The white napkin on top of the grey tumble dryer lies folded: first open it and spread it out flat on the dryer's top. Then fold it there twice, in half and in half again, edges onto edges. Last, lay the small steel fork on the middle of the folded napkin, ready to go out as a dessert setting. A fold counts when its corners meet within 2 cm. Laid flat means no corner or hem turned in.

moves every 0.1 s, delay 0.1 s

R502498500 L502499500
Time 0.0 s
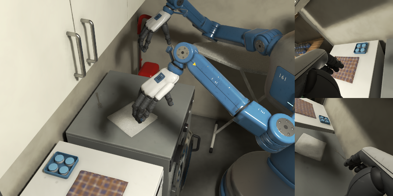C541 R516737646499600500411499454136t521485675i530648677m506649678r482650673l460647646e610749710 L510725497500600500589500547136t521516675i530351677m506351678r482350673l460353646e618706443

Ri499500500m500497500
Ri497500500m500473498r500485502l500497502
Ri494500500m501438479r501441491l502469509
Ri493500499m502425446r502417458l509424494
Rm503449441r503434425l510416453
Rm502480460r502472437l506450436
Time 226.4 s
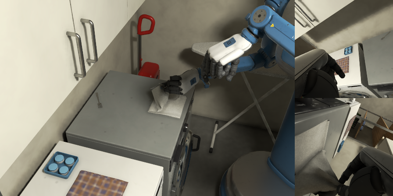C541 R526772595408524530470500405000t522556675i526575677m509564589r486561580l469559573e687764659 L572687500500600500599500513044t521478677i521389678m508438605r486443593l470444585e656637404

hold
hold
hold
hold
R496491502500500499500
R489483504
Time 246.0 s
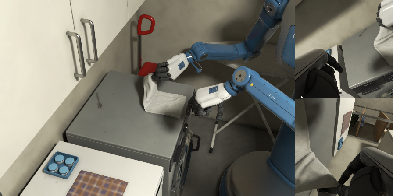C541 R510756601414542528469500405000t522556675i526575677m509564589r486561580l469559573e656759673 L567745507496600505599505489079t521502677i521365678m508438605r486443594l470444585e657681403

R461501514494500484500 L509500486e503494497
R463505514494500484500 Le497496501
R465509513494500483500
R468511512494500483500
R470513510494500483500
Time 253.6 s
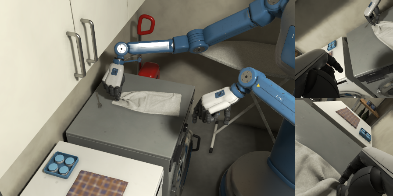C541 R459796601496600501470500405000t522555675i526575677m509564589r486561580l469559573e575730646 L572745500499600500600501496079t521502677i521365678m508438605r486443594l470444585e660679400

R503498514
R503498513499500499500
R504499513
R504498514
R504498514500500499500
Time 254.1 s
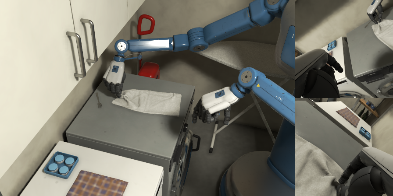C541 R460796608498600500470499405000t522555675i526575677m509564589r486561580l469559573e576729649 L572746500499600500600501496079t521502677i521365678m508438605r486443594l470444585e660679400

R504498513
R503498512500500499500
R503498513
R504498513
R504498512500500499500
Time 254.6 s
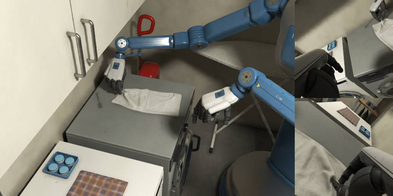C541 R461796616499600500470500405000t522555675i526575677m509564589r486561580l469559573e576728652 L572746500499600500600501496079t521502677i521365678m508438605r486443594l470444585e661679400

hold
R502498501
hold
hold
R502501500
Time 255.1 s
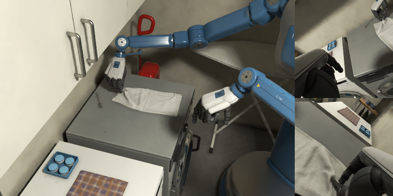C541 R462796618500600500470500405000t522555675i526575677m509564589r486561580l469559573e576727653 L572746500499600500600501496079t521502677i521365678m508438605r486443594l470444585e661679400

R502503500
R502504499
R501503499
hold
hold
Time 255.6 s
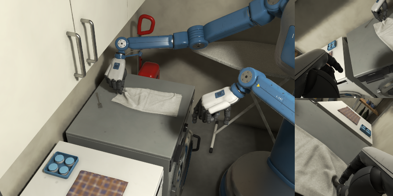C541 R462798618500600500470500405000t522555675i526575677m509564589r486561580l469559573e576727652 L572745500499600500600501496079t521502677i521365678m508438605r486443594l470444585e661679400

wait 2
R502499500
R502500500
hold
R502500499
hold
R502500500501500500500
hold
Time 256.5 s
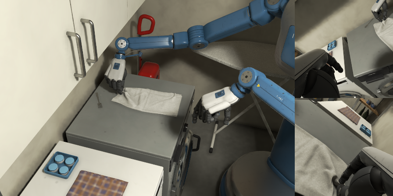C541 R462799618500600500470500405000t522555675i526575677m509564589r486561580l469559573e576727652 L572745500499600500600501496079t521502677i521365678m508438605r486443594l470444585e660679400

hold
Rt502522492i502479491m500500501
Rt501509496i499492496m500499505r500499502l501499502
Rt500486501i497516501m500499508r500498506l501498505
Rt500472502i497523501m499497512r500498508l501498506
Rt500469502i497533502m500497507
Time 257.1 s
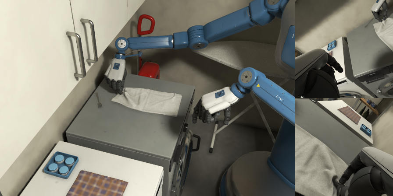C541 R462799618500600500470500405000t521554675i524577676m509563594r486560583l469558575e576727652 L572746500499600500600501496079t521502677i521365678m508438605r486443594l470444585e660679400

Rt499477501i497529501m500498505l500499502
Rt500491500i498522500m500500503r500500503l500500502
Rt500501500i499512499m499502504l500500502
Rr500500503l501500502
Rt500508499i500502500m500501501r500498504l501499504
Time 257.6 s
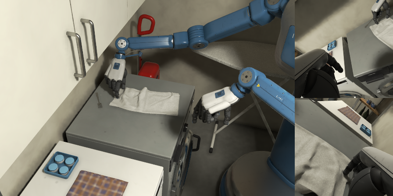C541 R462799618500600500470500405044t521522677i521614677m509560603r486559590l469556580e576727652 L572745500499600500600501496079t521502677i521365678m508438605r486443594l470444585e660679400

R502501499t501515498i502489500m500500498r500499501l501499501
Rt501522496i502478499m500500495r500500496l500501497
Rt502525495i503472497l501501496
Rt501516497i502481498m501500495r500500496l501501496
R502500500t500505500i500494500m501500496r500500496l501501497
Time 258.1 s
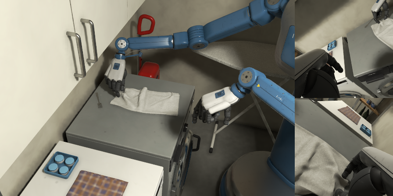C541 R462799618500600500470500405010t522547673i523596676m509562601r486558589l470557580e576728652 L572746500499600500600501496079t521502677i521365678m508438605r486443594l470444585e661679400

Rt499498502i499502501m500500496r499501496l500501497
R502500500t499496503i499504502m500500496r499501496l500501497
Rt500496502i499505502m500500496r500501496l500501497
Rt500497502i499505502m500501496r500501497
Rm500501499r500501500l501500500
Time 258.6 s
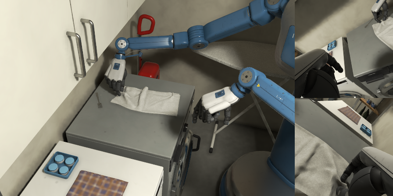C541 R462799618500600500470500405005t522550675i523590676m509562594r486559583l469558575e576727652 L572745500499600500600501496079t521502677i521365678m508438605r486443594l470444585e660679400

Ri499505501m500500503r500500503l501499503
Rm500500505r500499504l501498504
Rt499498500i499504501m500500505r500499504l500498504
Rm500500505r500499504l500499503
Rt499498501m500500504r500500503l500500503
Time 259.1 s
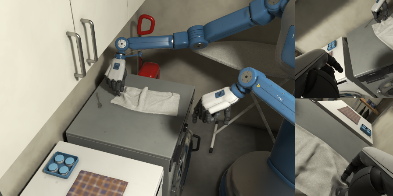C541 R462799618500600500470500405008t522549676i522593677m509562596r486558586l470557578e576727652 L572745500499600500600501496079t521502677i521365678m508438605r486443594l470444585e660679400

Ri499504501m499500504r500500503
Rl501500502
Rm500500502r500500502
R502498500500500500500t500498500l500499501
Rt500495500i500505501m500500501
R502499499t500484501i500512501m500500502r500499502l500500502
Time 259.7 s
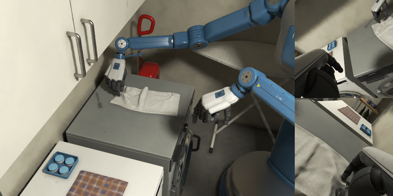C541 R462799618500600500470500405009t522548676i522595677m509562602r486558591l470556582e576727652 L572745500499600500600501496079t521502677i521365678m508438605r486443594l470444585e660679400

R502498499t500474501i500519501m500500503
R502497500t500475500i499518500r500500502
R502497501i500514500
R502497502
R502497502i500501500
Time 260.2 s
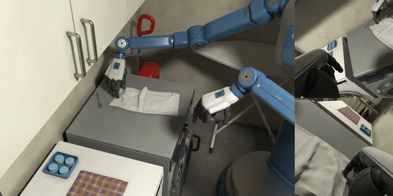C541 R462798618500600500470500405050t521518677i521617678m509562605r486557594l470556584e576727652 L572745500499600500600501496079t521502677i521365678m508438605r486443594l470444585e661679400

R503498503i500498500
R503498503
R503498503
R502498502
R502498502
